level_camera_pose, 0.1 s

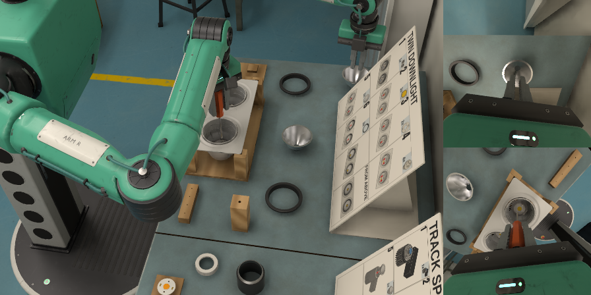R -64 918 958, 1 100 -1, -83 1 -56, 25. L 300 987 1173, 0 100 0, 93 0 -36, 9. Base. Camera 1868, -5 74 67, 100 6 0
R484729490501600499417501444025 L575747543500600500593500464009 B500500500

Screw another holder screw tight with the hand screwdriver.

R484729489501600500442500419000 L575747543500600500593500464010
